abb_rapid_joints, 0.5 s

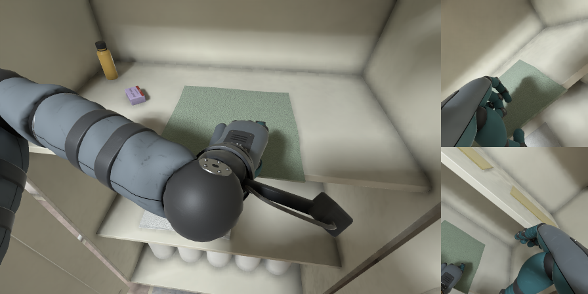R joints 169 16 -88 76 107 -109 62, 291 -36 1314, 32 -8 -94, 94 -6 33, 96, tips 15 -12 123, 21 106 124, 4 106 125, -13 107 122, -28 104 102. L joints 104 25 -88 137 46 -99 100, 393 -8 965, 36 -7 -93, -91 16 -37, 30, tips 16 -16 107, 16 -78 107, 6 -43 74, -10 -40 66, -21 -39 59. Torso joints 619. Camera 134 11 1263, 70 9 -71, 13 -99 0
T_ROB_R: MoveAbsJ [169.4,15.8,-87.5,75.7,107.1,-108.6,62.3], vmax, fine, tool0;
T_ROB_R: g_MoveTo 96.0;
T_ROB_R: Set_thumb [14.9,-12.0,123.1];
T_ROB_R: Set_index [21.1,105.6,124.2];
T_ROB_R: Set_middle [3.9,106.3,125.3];
T_ROB_R: Set_ring [-12.5,106.7,121.6];
T_ROB_R: Set_little [-28.2,104.4,102.2];
T_ROB_L: MoveAbsJ [103.6,24.6,-87.7,137.4,46.4,-98.7,99.8], vmax, fine, tool0;
T_ROB_L: g_MoveTo 29.9;
T_ROB_L: Set_thumb [15.7,-15.6,107.3];
T_ROB_L: Set_index [16.0,-77.6,107.4];
T_ROB_L: Set_middle [6.0,-43.5,74.5];
T_ROB_L: Set_ring [-9.8,-40.3,65.7];
T_ROB_L: Set_little [-20.9,-38.7,59.3];
Set_torso [618.9];

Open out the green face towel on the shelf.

T_ROB_R: MoveAbsJ [169.4,15.7,-87.5,75.3,107.1,-108.7,62.0], vmax, fine, tool0;
T_ROB_L: MoveAbsJ [101.8,25.4,-92.5,134.8,40.9,-94.6,99.2], vmax, fine, tool0;
T_ROB_L: g_MoveTo 30.1;
T_ROB_L: Set_thumb [15.7,-15.4,107.2];
T_ROB_L: Set_index [15.9,-77.6,107.3];
T_ROB_L: Set_middle [5.8,-43.5,74.6];
T_ROB_L: Set_ring [-9.3,-40.4,65.1];
T_ROB_L: Set_little [-20.6,-38.6,59.4];
Set_torso [617.8];
